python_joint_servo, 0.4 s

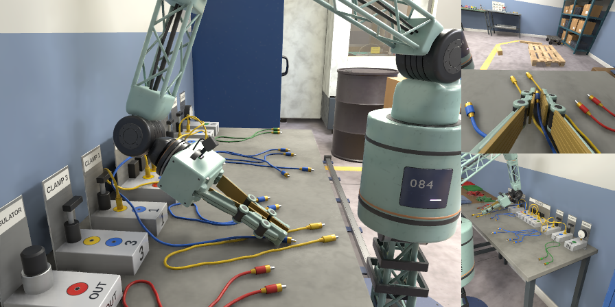R joints 59 60 98 36 77 15, 501 -396 875, 16 85 -50, 98 -18 0, 12. Torso joints 155. Camera 1160 -372 1249, -94 -16 -31, -17 99 -1
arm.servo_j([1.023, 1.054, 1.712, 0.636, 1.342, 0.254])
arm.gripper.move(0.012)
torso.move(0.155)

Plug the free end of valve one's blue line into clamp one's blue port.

arm.servo_j([1.026, 0.999, 1.747, 0.640, 1.309, 0.244])
arm.gripper.move(0.000)
